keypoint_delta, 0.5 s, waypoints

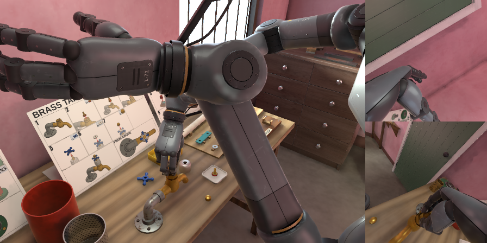R -26 581 639, -1 100 0, -31 0 -95, 12, tips 17 34 123, 25 61 124, 6 63 124, -13 42 57. L -156 96 330, -86 -17 49, 49 2 87, 96, tips 17 13 122, 29 -106 123, 6 -107 125, -18 -107 121. Base. Camera 721, 0 55 84, 100 0 0

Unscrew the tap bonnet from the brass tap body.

R496501501478500485525500514t501516494i499490497m500491496r500502499 L499500501500501500500501500 B500500500
